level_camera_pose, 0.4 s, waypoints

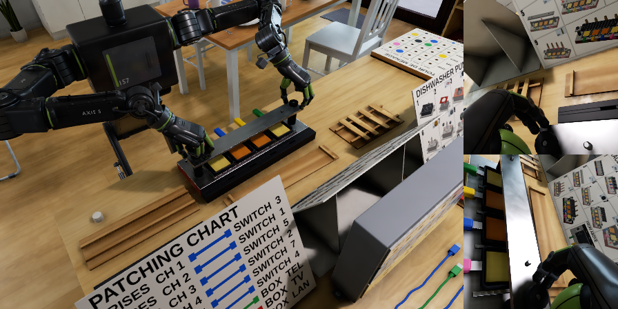R -137 643 642, 0 100 -1, 100 0 2, 40, tips 15 19 124, 24 75 125, 6 74 125, -10 40 66, -21 39 59. L 175 646 868, 0 100 -1, -90 0 43, 40, tips 15 -19 124, 24 -74 125, 6 -75 125, -10 -41 66, -21 -39 60. Base. Camera 767, -3 71 70, 100 5 0
R466661411500600499600500502040t500500500i500500500m500500500r500500500l500500500 L544661467500600499410500543040t500500500i500500500m500500500r500500500l500500500 B500500500

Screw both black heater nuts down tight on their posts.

R466661411500600500576500565037t501505500i499499500m500499500 L544661467499600499403499477037t500496500i499501500m500502500
